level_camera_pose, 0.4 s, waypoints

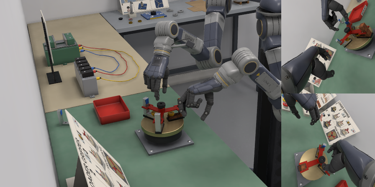R 25 627 1267, 0 100 0, -46 0 -89, 28, tips 15 17 125, 15 76 125, 6 44 74, -10 40 66, -21 39 60. L 126 630 1102, -27 94 -22, 95 22 -24, 46, tips 15 -16 124, 24 -77 125, 6 -77 125, -10 -40 66, -22 -39 60. Base. Camera 1673, -3 44 90, 100 8 0
R506657567500600500454500411028t500500500i500500500m500500500r500500500l500500500 L531657525473594478595522476046t500500500i500500500m500500500r500500500l500500500 B500500500

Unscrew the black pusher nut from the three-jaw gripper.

R506658567500600500454500411027t500502500m500500499r500500499
